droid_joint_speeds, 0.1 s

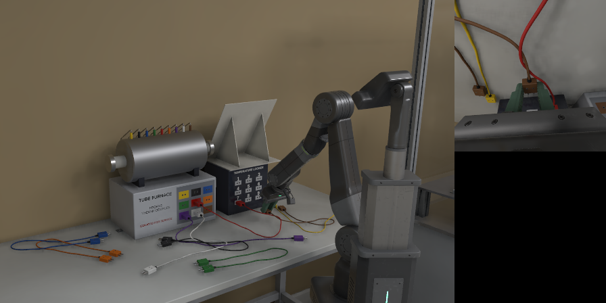R joints -40 25 109 -11 16 16, 478 254 51, 42 28 -86, -56 83 0, 24. Torso joints 330. Base. Camera -1393 466 781, 97 -3 -25, -2 -100 1

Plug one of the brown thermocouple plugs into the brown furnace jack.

[-0.26, -0.52, -0.12, -0.05, 0.67, 0.23, 1.00, 0.000, 0.000, 0.000, 0.00]
